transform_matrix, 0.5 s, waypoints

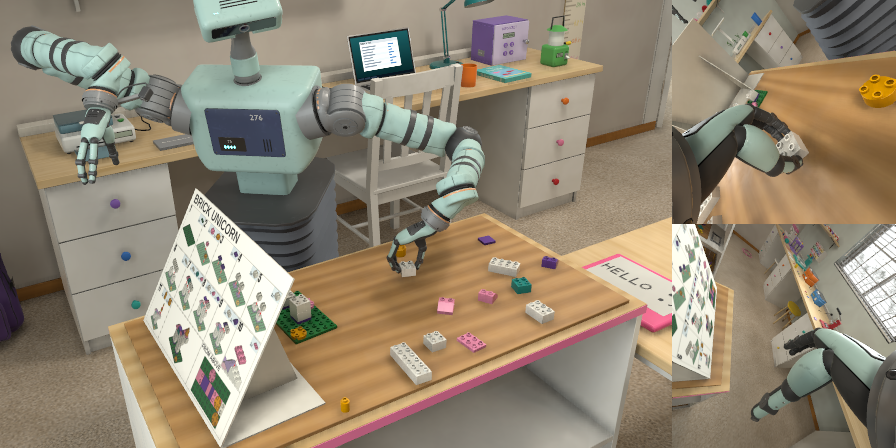R 515 -151 333, 3 0 -100, 100 0 3, 81, tips 13 -10 103, 18 89 104, 3 89 105. L 317 417 48, 1 -2 -100, -33 94 -2, 28, tips 13 -20 104, 20 -60 105, 5 -61 105. Base. Camera 1596 545 797, -87 -20 -45, -20 98 -4
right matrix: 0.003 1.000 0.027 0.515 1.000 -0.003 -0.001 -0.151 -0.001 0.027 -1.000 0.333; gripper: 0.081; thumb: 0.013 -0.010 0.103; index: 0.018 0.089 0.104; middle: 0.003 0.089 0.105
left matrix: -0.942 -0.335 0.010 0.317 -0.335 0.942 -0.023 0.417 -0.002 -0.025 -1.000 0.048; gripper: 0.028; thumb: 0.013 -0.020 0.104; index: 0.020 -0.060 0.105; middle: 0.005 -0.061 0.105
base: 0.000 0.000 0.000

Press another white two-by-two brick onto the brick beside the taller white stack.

right matrix: 0.003 1.000 0.027 0.515 1.000 -0.003 0.000 -0.151 0.000 0.027 -1.000 0.332
left matrix: -0.943 -0.331 0.008 0.317 -0.331 0.943 -0.027 0.417 0.001 -0.028 -1.000 0.069; gripper: 0.014; thumb: 0.014 -0.025 0.103; index: 0.020 -0.057 0.105; middle: 0.005 -0.059 0.105
base: 0.000 0.000 -0.001
